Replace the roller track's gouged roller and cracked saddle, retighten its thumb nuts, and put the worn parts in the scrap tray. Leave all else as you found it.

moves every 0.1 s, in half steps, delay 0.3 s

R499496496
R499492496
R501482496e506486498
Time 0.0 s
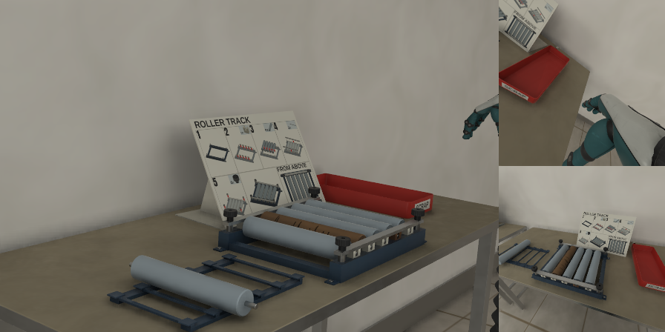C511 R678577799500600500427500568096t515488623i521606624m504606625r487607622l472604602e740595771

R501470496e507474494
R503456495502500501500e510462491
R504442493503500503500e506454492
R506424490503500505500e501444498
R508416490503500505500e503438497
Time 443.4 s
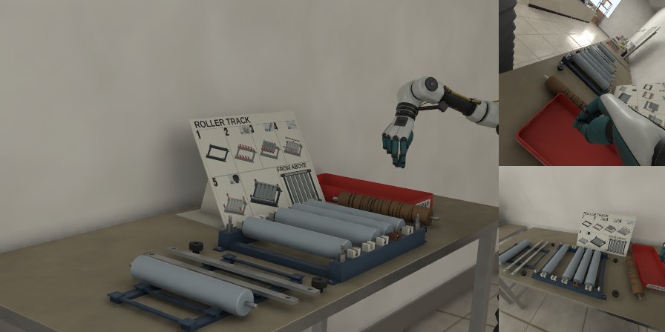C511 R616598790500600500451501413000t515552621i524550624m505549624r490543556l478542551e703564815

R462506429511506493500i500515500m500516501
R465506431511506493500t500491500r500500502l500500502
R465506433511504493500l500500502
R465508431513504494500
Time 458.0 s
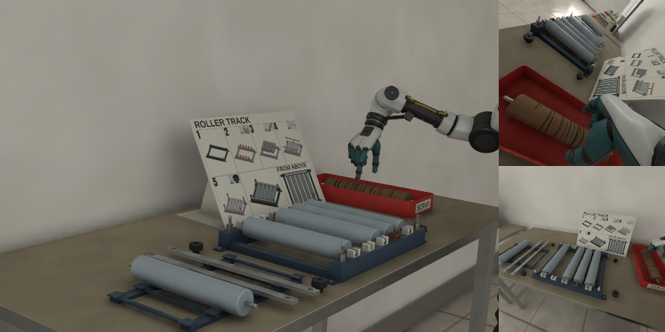C511 R594608805504600504433506426049t515503624i515592626m506544575r490540566l479539559e680572799

R466484519489540507500t500504500i500495500
R460492519489538505500t500503500
R455496518489538505500t500503500i500495500
R453500519487538506500t501513499i501485498m500500497r500500498l500500498
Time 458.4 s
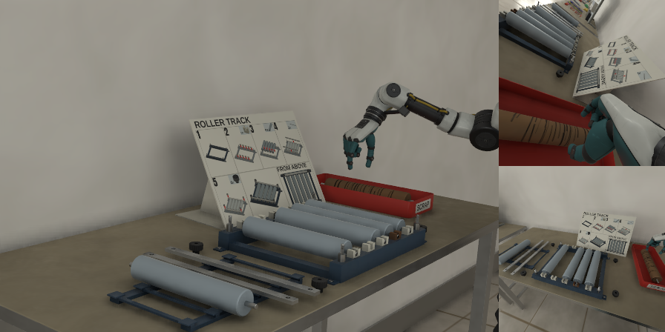C511 R588603809501600500416500446036t515511624i515581626m506544575r490540566l479539559e680571800

R454500521487538506500t500504500i500495500m500500499r501500500l500499500
R456500522487538506500t500498500i500505500m500500501r500500501l500500501
R456500520489538507500m500500502
R456500520489540507500
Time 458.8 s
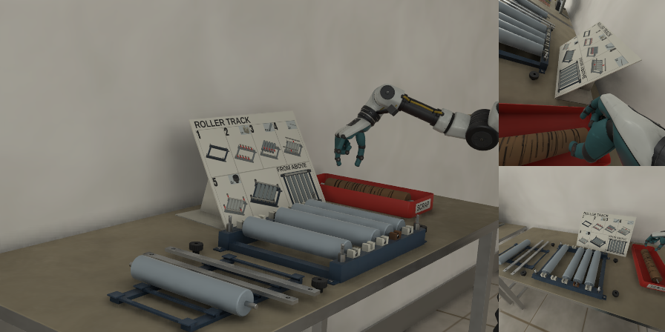C511 R579603813496600492405494469026t515517624i515574625m506544574r490540565l479539559e677571798

R457500518487538506500t500498500
R457500518487538506500
R458498520487538506500
R457500518489538505500
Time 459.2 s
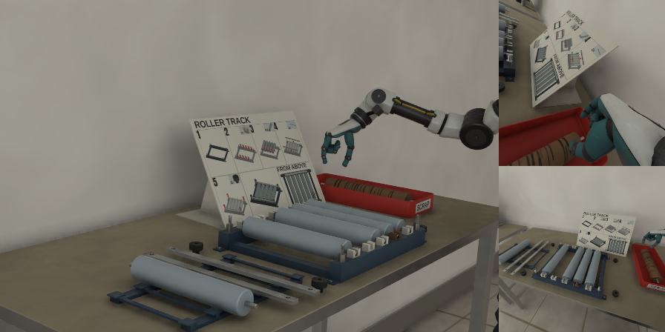C511 R570604817490598485401489494030t515516624i515579625m506544574r490540566l479539560e671570795

R458500520489538505500
R457500518489538505500
R458498520489538505500
R464498514489532505500
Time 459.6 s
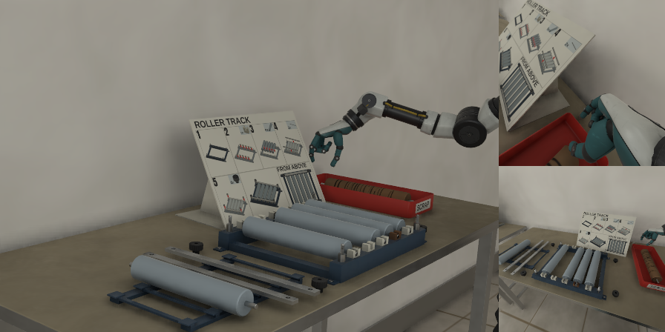C511 R561604821482596479403487520031t515515624i515579625m506544574r490540566l479539560e665568791

R475498509493524504500
R488498503497514503500
hold
hold
